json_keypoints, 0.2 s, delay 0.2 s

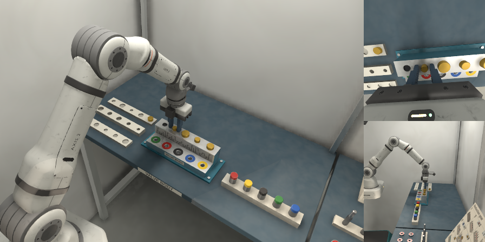R 621 -87 97, 1 0 -100, -16 -99 0, 27. Base. Camera -104 -415 850, 68 28 -67, 42 -90 5
{"arm": {"points": [620.1, -87.4, 217.2, 625.0, -64.0, 97.2, 617.5, -110.8, 97.2]}, "base": [0.0, 0.0, 0.000]}

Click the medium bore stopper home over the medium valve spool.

{"arm": {"points": [620.6, -86.3, 230.3, 625.3, -62.9, 110.3, 617.9, -109.7, 110.2]}, "base": [0.1, 0.0, 0.000]}
